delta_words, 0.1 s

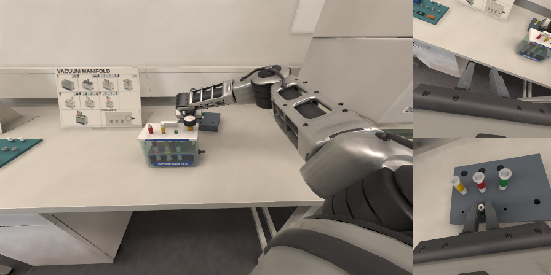R -74 339 627, 3 70 72, 100 0 -4, 14. L -401 133 37, -14 62 78, 98 0 18, 32. Base. Head -35 36. Camera 392, 0 59 81, 100 0 0

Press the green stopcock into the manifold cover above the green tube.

R right 0 tipaway 0 close 14 B500500500
